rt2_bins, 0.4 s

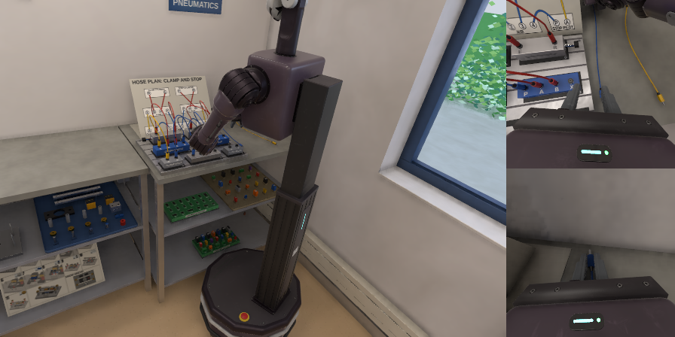R 713 -408 855, 81 -10 -57, -12 -99 0, 13. L 361 -211 969, 48 -32 -81, -55 -83 0, 40. Base. Camera -481 1031 1612, 43 -75 -51, -82 -56 14

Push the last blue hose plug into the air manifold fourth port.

0 125 122 140 130 129 128 239 128 128 128 128 128 128 162 128 128 128
